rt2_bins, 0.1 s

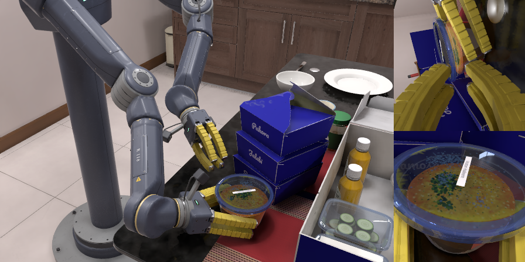R 709 -444 27, 74 61 -28, 64 -77 0, 104. L 625 -356 86, 65 -68 -35, -24 25 -94, 17. Camera 816 -1118 660, -26 81 -52, 95 31 0

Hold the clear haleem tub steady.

0 125 129 127 128 128 128 36 129 127 127 128 128 128 221
